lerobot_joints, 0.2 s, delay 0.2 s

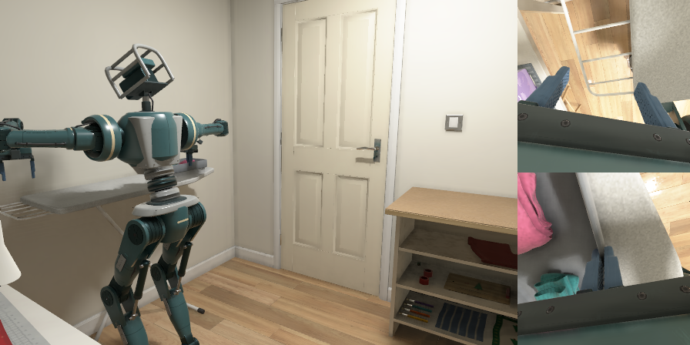R joints 84 89 -88 85 -90 86 -93, 372 -581 936, 0 0 -100, -100 2 0, 4. L joints 102 75 -95 110 95 -95 11, 400 369 1007, -1 0 -100, -41 -91 0, 90. Torso joints 394. Base. Camera -1246 1024 1286, 55 -81 -18, -83 -56 0
{"right_j1.pos": 83.9, "right_j2.pos": 88.9, "right_j3.pos": -88.4, "right_j4.pos": 84.6, "right_j5.pos": -89.7, "right_j6.pos": 85.7, "right_j7.pos": -93.2, "right_grip.pos": 4, "left_j1.pos": 101.5, "left_j2.pos": 75.4, "left_j3.pos": -94.8, "left_j4.pos": 110.3, "left_j5.pos": 95.1, "left_j6.pos": -95.4, "left_j7.pos": 11.0, "left_grip.pos": 82, "t1.pos": 394.3, "forward.pos": 0.0, "left.pos": 0.0, "turn_left.pos": 0.0}

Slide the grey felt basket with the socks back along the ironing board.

{"right_j1.pos": 83.8, "right_j2.pos": 89.4, "right_j3.pos": -88.1, "right_j4.pos": 87.7, "right_j5.pos": -90.1, "right_j6.pos": 85.3, "right_j7.pos": -90.5, "right_grip.pos": 0, "left_j1.pos": 101.5, "left_j2.pos": 75.5, "left_j3.pos": -94.8, "left_j4.pos": 110.3, "left_j5.pos": 95.1, "left_j6.pos": -95.3, "left_j7.pos": 11.0, "left_grip.pos": 82, "t1.pos": 394.4, "forward.pos": -0.1, "left.pos": 0.0, "turn_left.pos": 0.0}
